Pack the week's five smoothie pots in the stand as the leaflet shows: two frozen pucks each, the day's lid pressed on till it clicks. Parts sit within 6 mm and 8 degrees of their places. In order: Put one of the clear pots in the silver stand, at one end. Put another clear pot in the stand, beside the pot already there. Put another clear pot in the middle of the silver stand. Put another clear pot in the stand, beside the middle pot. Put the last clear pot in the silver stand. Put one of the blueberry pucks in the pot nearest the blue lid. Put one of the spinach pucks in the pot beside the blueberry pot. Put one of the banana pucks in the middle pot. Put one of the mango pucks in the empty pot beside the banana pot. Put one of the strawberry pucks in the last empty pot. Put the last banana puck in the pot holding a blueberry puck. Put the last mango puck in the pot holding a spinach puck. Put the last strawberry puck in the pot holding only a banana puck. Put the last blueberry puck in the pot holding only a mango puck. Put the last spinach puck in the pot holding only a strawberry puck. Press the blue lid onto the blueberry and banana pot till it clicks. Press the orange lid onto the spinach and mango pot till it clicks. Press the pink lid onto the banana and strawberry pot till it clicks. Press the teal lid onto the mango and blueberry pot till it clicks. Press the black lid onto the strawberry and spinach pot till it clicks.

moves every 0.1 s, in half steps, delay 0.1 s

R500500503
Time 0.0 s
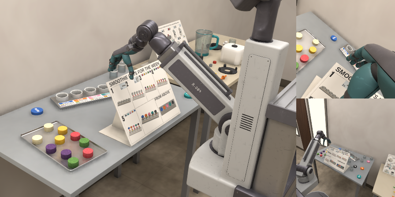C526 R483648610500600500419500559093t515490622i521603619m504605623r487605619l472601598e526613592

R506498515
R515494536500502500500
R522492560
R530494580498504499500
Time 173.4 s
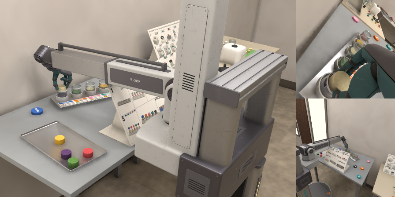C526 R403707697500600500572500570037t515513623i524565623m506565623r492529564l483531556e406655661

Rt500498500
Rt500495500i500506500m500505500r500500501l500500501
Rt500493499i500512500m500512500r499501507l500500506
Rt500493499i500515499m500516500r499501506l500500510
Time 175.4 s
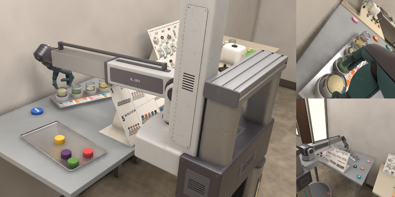C526 R403704697500600500572500569058t515511622i524584623m506584623r492531578l482532570e406653661

R509464440
R511480418500502500500
R515492411
R516496406498502499500
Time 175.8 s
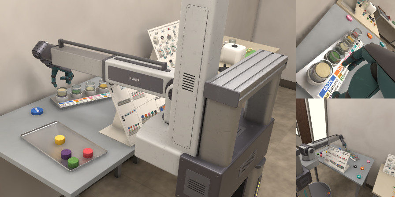C526 R405698683500600500573500569058t515511622i524584623m506584623r492531578l482532570e408647651

R519496406
R519496406498502499500
R519500406498504499500
R517502405
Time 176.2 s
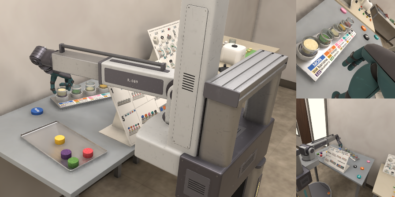C526 R409697662500600500574500567058t515511622i524584623m506584623r492531578l482532570e413646632

R516504406
R517504408497502500500
R517504408497504500500
R515510413
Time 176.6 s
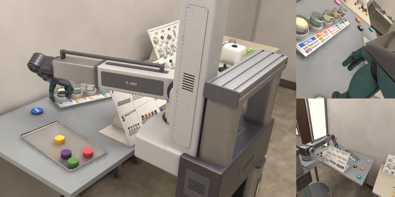C526 R412697641500600500575500566058t515511622i524584623m506584623r492531578l482532570e417646614

R512516414500504500500
R512518414
R513520412498504499500
R514522415
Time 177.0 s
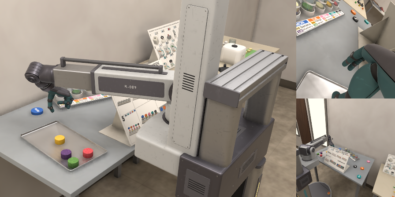C526 R415701622500600501577500564058t515511622i524584623m506584623r492531578l482532570e421648597

R514526415497504500500
R517530418497504500500
R519538422498504499500
R513558443
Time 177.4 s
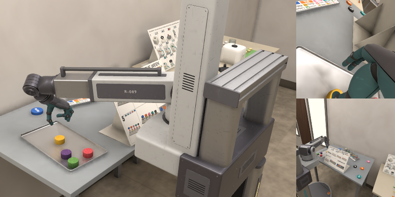C526 R419707603500600501578500562058t515511622i524584623m506584623r492531578l482532570e424653581

R504576470
R499566489
R497542497497500500500
R497518503
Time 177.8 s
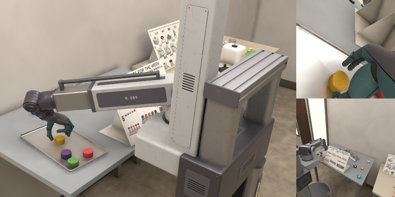C526 R420721596500600501579499562058t515511622i524584623m506584623r492531578l482532570e425664574

hold
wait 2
Rt500503500i500496500m500497500
Rt500504500i500494500m500495500
hold
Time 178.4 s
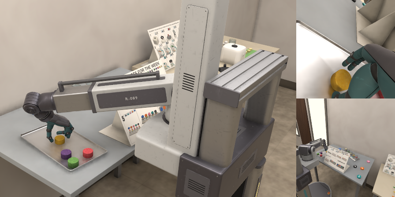C526 R420722596500600500579500562057t515511622i524583623m506583623r492531578l482532570e424666574

Rt500503500i500495500m500495500
Rt500502500i500495500m500495500
Rt500502500i500495500m500495500
Rt500503500i500495500m500495500
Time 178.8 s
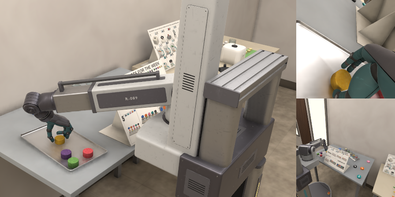C526 R420722596500600500579500562046t515515622i524576623m506577623r492531578l482532570e424666574

Rt500503500i500495500m500496500
Rt500503500i500495500m500495500
Rt500504500i500495500m501495500
Rt500501500i500499500m501500500
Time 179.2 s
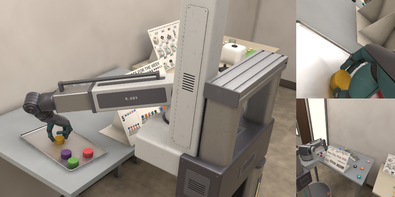C526 R420722596500600500579500562039t515517622i524571623m506572623r492531578l482532570e424666574

Rt500507499i499498499m500499499r500500499l501500499
Rt501512497i499496499m500497498r500499496l501499496
Rt501513497i499495499m499494498l502499496
Ri500494499r500499496l502499496
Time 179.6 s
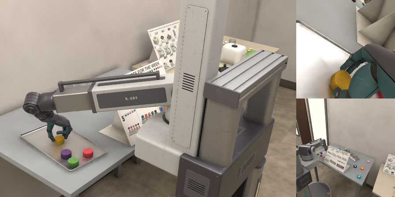C526 R420722596500600500579500562037t515519622i524570623m506572623r492531577l482532569e424666574

Ri499492499m500493498r500499496l502500496
Rr500499496l501499496
Rt501511498i499493499r500499496l501499496
Rm500494499r500499496l500499496
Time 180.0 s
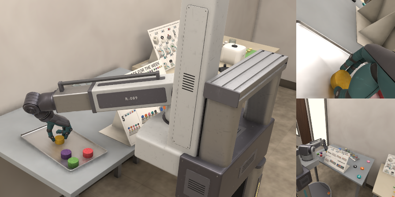C526 R420722596500600500579500562035t515520621i524569623m506571622r492529572l484531563e424666574

R499488502r500499496
R499468502r500499496l500500498
R501442506r500499496l501501498
R501420511
